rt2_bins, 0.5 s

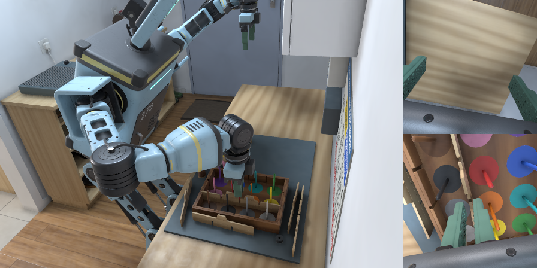R 507 -274 79, 1 0 -100, 0 100 0, 11. L 401 344 309, 0 0 -100, 0 100 0, 110. Base. Camera 700 -957 751, -33 77 -55, 94 33 -9

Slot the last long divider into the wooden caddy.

0 148 123 149 128 127 79 220 128 128 128 128 128 128 0 128 128 128
